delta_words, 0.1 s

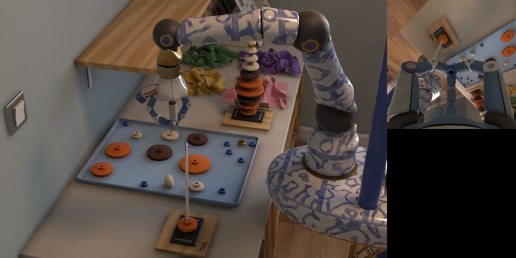R -65 838 1342, -1 100 0, -20 0 98, 16, tips 0 -17 131, 14 7 131, -13 8 132. Base. Camera 1184, 0 54 84, 100 1 0

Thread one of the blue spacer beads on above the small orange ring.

R right 25 up 8 near 22 tipaway 0 close 15t500506496i492495494m509494494
